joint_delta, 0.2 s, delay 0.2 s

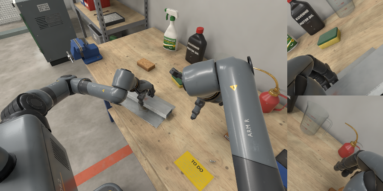R joints 87 57 -54 91 -110 87 -129, 602 -77 1100, 0 0 -100, 100 0 0, 96, tips 17 -13 122, 29 106 124, 6 107 125, -18 107 121. L joints 33 57 -34 134 33 -102 76, 524 192 945, 0 0 -100, -95 -31 0, 47, tips 18 -13 124, 26 -76 125, 6 -76 125, -15 -76 121. Torso joints 587. Camera 254 -263 1535, 34 60 -73, 85 -53 -4

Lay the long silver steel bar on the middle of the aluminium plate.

R499502501502501499500500 L490499494500488510502485t500479497i499510498m500507498r500503500
